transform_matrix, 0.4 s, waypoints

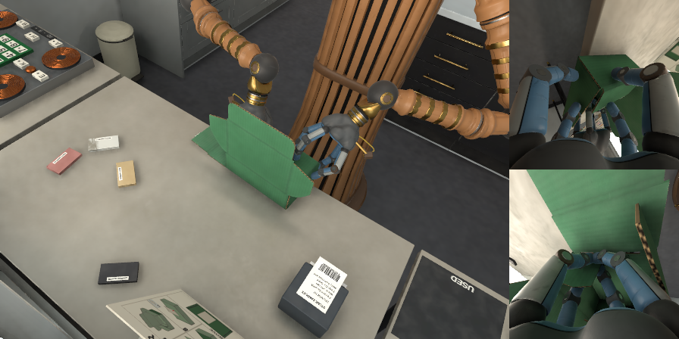R 596 -96 21, 41 9 -91, -40 91 -9, 2, tips 0 -12 177, 9 -3 177, -2 9 178, -12 0 178. L 521 90 68, 60 -35 -72, 54 84 4, 90, tips 0 56 178, 52 0 177, 1 -53 177, -51 0 177. Base. Camera 1225 289 871, -56 -29 -78, -57 82 10
right matrix: -0.819 -0.400 0.412 0.596 -0.399 0.912 0.093 -0.096 -0.413 -0.088 -0.906 0.021; gripper: 0.002; thumb: 0.000 -0.012 0.177; index: 0.009 -0.003 0.177; middle: -0.002 0.009 0.178; ring: -0.012 0.000 0.178
left matrix: -0.585 0.543 0.602 0.521 0.416 0.839 -0.352 0.090 -0.696 0.045 -0.717 0.068; gripper: 0.090; thumb: 0.000 0.056 0.178; index: 0.052 0.000 0.177; middle: 0.001 -0.053 0.177; ring: -0.051 0.000 0.177
base: 0.000 0.000 0.000

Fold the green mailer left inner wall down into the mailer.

right matrix: -0.823 -0.399 0.403 0.597 -0.398 0.913 0.092 -0.096 -0.405 -0.085 -0.910 0.010; gripper: 0.000; thumb: 0.000 0.006 0.164; index: -0.021 0.000 0.156; middle: 0.000 -0.021 0.156; ring: 0.019 0.000 0.156
left matrix: -0.623 0.576 0.530 0.523 0.485 0.816 -0.316 0.096 -0.614 0.060 -0.787 0.068; gripper: 0.061; thumb: 0.000 0.042 0.176; index: 0.039 0.000 0.175; middle: 0.000 -0.037 0.175; ring: -0.037 0.000 0.175
